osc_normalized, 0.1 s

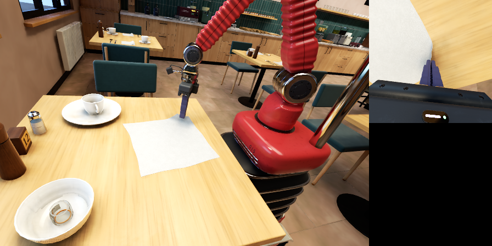R 411 -138 43, 1 0 -100, -48 -88 0, 2. Camera 644 538 462, -29 -79 -54, -96 25 15

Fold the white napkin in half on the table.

[0.054, 0.083, 0.067, -0.002, 0.000, 0.108, 0.92]
